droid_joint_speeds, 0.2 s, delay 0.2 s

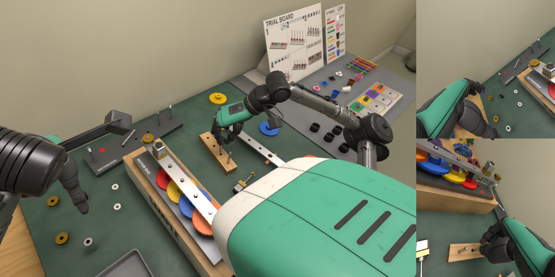R joints 114 69 -66 120 103 -75 2, 497 -167 98, 0 0 -100, 62 79 0, 0, tips 15 41 124, 20 58 126, 3 52 124, -10 40 66, -22 40 59. L joints 122 53 -46 110 82 -116 49, 498 222 247, 0 0 -100, -100 0 0, 96, tips 15 12 123, 21 -106 124, 4 -106 125, -13 -107 122, -28 -104 102. Torso joints 78. Base. Camera 201 189 621, 48 -46 -75, -62 -78 8

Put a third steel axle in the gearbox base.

[0.12, -0.31, 0.04, -0.35, -0.04, -0.18, 0.03, 1.00, 0.000, 0.000, 0.000, -0.005, 0.001, -0.001, 0.000, -0.007, 0.000, 0.000, 0.000, 0.000, 0.000, 0.000, 0.000, 0.00, 0.00, 0.00, 0.00, 0.00, 0.00, 0.00, 0.00, 0.000, 0.000, 0.000, 0.000, 0.000, 0.000, 0.000, 0.000, 0.000, 0.000, 0.000, 0.000, 0.000, 0.000, 0.000, 0.000, 0.000, 0.000, 0.00]
